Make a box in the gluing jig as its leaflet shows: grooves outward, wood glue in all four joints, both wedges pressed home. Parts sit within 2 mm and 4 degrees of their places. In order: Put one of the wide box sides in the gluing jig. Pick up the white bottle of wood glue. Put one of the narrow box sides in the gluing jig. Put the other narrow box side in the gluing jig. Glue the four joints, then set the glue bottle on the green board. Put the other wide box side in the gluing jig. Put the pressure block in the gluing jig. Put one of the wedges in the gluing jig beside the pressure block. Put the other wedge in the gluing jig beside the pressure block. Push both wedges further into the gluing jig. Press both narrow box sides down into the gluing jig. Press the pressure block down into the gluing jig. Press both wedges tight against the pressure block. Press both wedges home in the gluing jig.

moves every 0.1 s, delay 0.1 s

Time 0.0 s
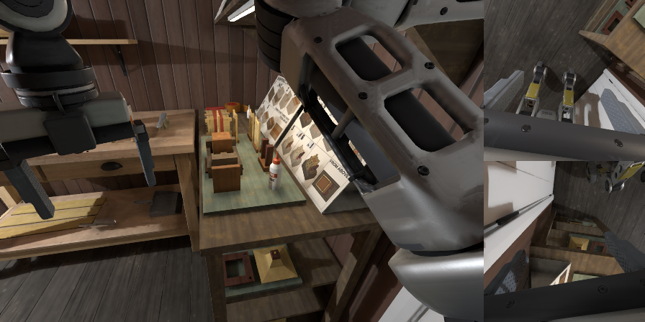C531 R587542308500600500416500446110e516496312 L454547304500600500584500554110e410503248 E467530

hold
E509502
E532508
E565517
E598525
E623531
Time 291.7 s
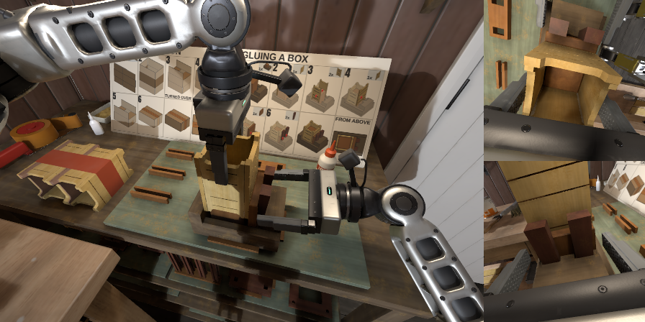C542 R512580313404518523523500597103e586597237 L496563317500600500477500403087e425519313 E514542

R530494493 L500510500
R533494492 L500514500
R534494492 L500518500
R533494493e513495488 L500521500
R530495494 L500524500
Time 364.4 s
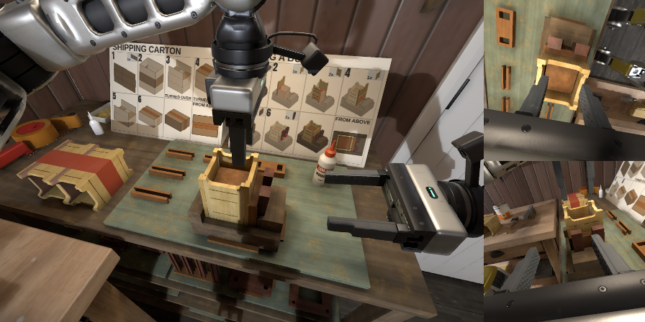C542 R533561296404518523524499597075e603590225 L500554314501600501477501403045e429517314 E514542

R507494492 L461492496499500500536
R506495494 L461495496
R505496496 L463497496
R504497496 L471499496
R503498497 L478499497500500501500
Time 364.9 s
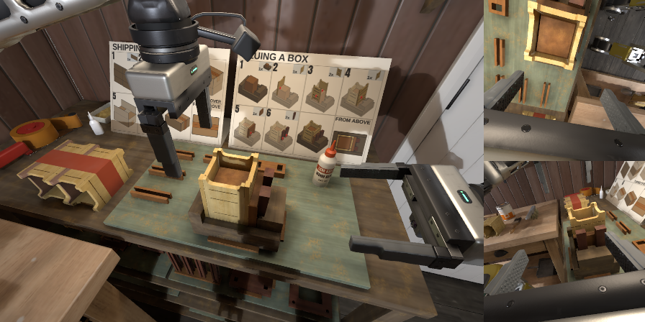C542 R536557292404518524524499597110e606588221 L480550312502600500477501403110e410515305 E514542

L486500499
L492500500
L496500500
hold
hold
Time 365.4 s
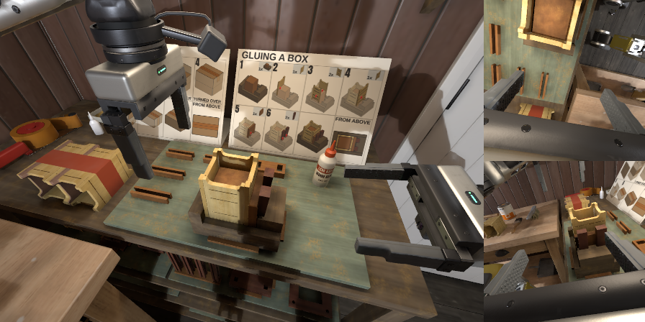C542 R537557291404518523524499597110e606588221 L473550311501600500477500403110e404517302 E514542

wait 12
L500499500
hold
L500500500
hold
hold
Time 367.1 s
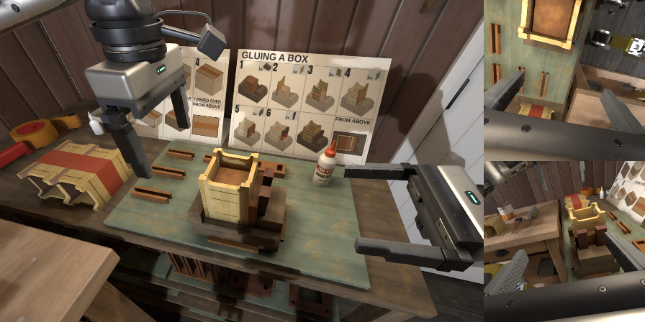C542 R537557291404518523524499597110e606588221 L473550311501600500477500403110e404517302 E514542

hold
hold
hold
hold
hold
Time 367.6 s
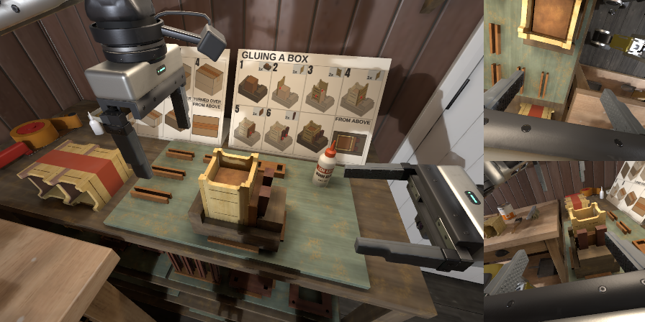C542 R537557291404518523524499597110e606588221 L473550311501600500477500403110e404517302 E514542

hold
hold
hold
hold
hold
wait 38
done
